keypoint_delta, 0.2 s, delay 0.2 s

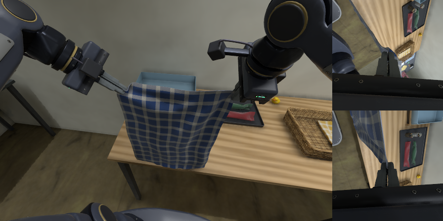R 181 241 297, 7 91 42, 13 -42 90, 2. L -126 247 330, 62 76 21, 41 -53 74, 2. Base. Head 8 45. Camera 725, 0 71 71, 100 0 0

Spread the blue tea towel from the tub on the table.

R506513532500498504499502496 L505513532498502497502497503
